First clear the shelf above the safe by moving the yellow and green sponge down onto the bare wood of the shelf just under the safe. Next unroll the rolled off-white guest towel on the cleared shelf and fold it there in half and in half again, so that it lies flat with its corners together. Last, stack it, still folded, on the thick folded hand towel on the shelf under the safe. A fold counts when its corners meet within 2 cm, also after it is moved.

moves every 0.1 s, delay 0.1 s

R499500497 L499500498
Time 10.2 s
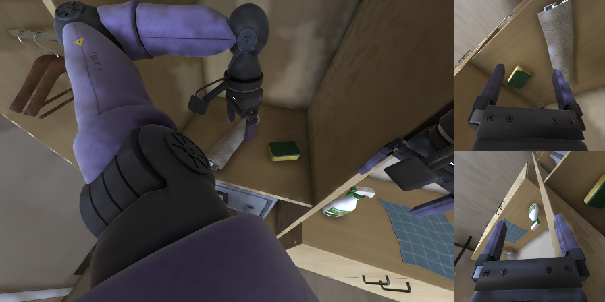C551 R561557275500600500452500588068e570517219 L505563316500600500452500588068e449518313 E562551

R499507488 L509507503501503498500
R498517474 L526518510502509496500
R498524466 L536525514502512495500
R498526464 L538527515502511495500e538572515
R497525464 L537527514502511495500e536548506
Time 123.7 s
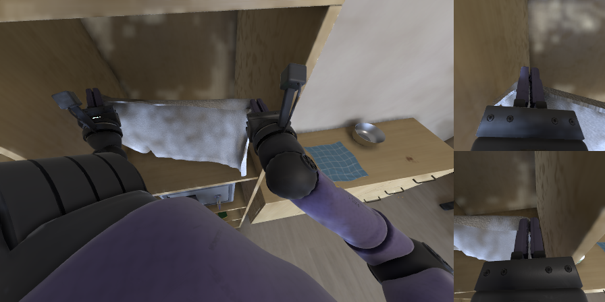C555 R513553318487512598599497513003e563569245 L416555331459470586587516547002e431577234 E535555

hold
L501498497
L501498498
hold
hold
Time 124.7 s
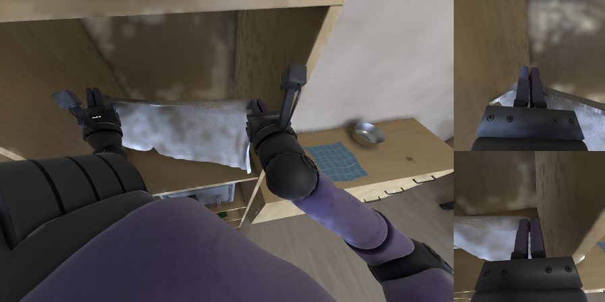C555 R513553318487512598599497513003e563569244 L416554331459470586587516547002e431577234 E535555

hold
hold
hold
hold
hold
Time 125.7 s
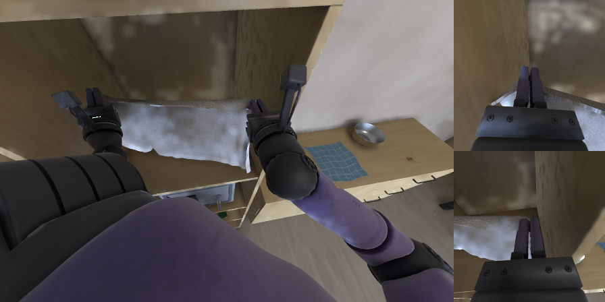C555 R513553318487512598599497513003e563569244 L416554331459470586587516547002e431577234 E535555

hold
hold
hold
hold
hold
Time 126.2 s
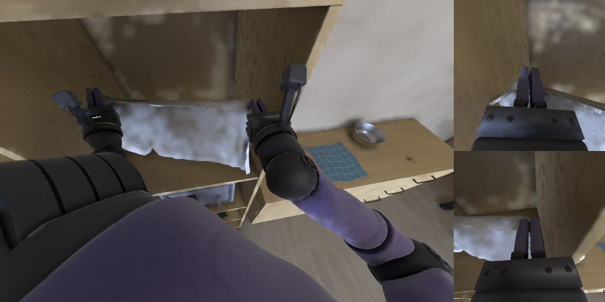C555 R513553318487512598599497513003e563569244 L416554331459470586587516547002e431577234 E535555

hold
hold
hold
hold
hold
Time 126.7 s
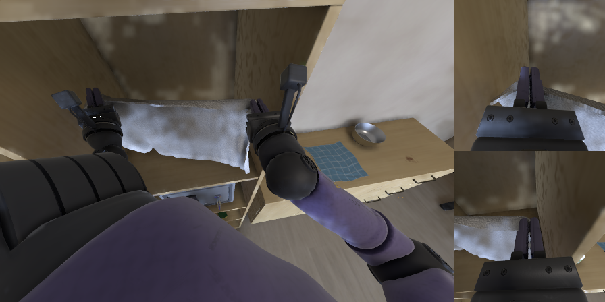C555 R513553318487512598599497513003e563569244 L416554331459470586587516547002e431577234 E535555

hold
hold
hold
hold
hold
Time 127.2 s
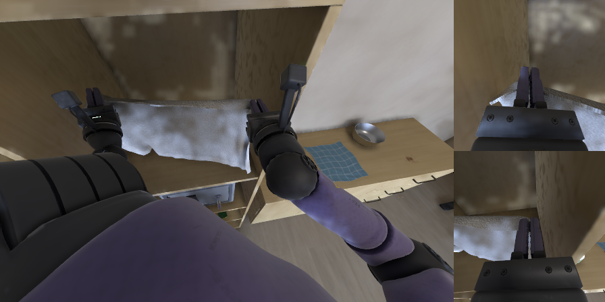C555 R513553318487512598599497513003e563569244 L416554331459470586587516547002e431577234 E535555

hold
hold
hold
hold
hold
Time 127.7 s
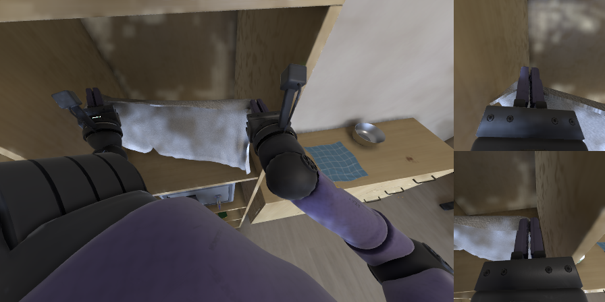C555 R513553318487512598599497513003e563569244 L416554331459470586587516547002e431577234 E535555

hold
hold
hold
hold
hold
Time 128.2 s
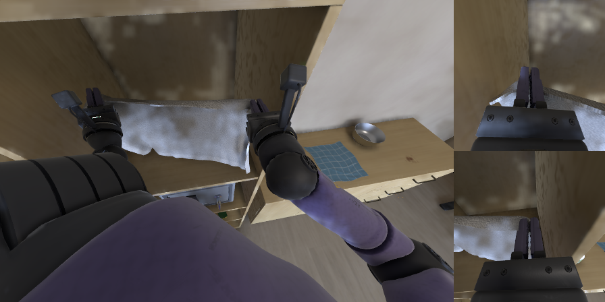C555 R513553318487512598599497513003e563569244 L416554331459470586587516547002e431577234 E535555

hold
hold
hold
hold
hold
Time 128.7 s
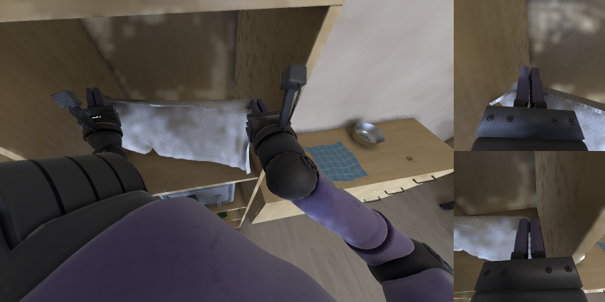C555 R513553318487512598599497513003e563569244 L416554331459470586587516547002e431577234 E535555

hold
hold
hold
hold
hold
hold
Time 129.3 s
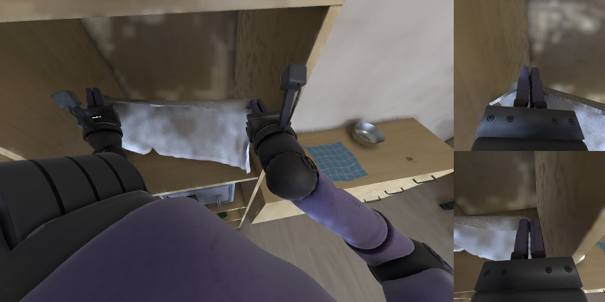C555 R513553318487512598599497513003e563569244 L416554331459470586587516547002e431577234 E535555

hold
hold
hold
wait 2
R497512502500501500500 L502513501498498499500
R493524506498502500500 L504526504495497498500
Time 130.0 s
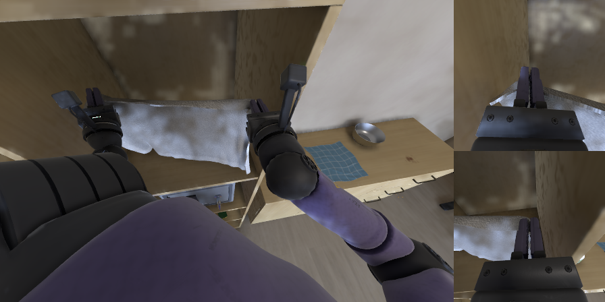C555 R513553318487512598599497513003e563569244 L416554331459470586587516547002e431577234 E535555

R492527510498503500500 L504528509493497497500
R492526513498503500500 L503527513492498496500
R493525515498503500500 L501526518492499495500
R494523517498503500500 L500525522492500494500
R494522518498503499500 L500524524491500494500
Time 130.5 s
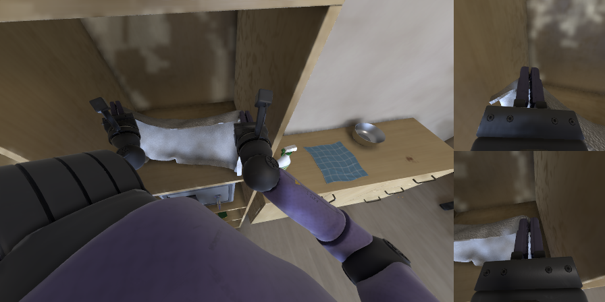C555 R509569326493516598600497508003e556574245 L417571340453485587586515549002e434581241 E535555

R494522518498503499500 L500524523491500495500
R495521518 L500524523491501495500
R496520517499500499500 L499524523491501495500
R496519516498500499500 L499524523491502496500
R496518517498499500500 L499524523491502497500
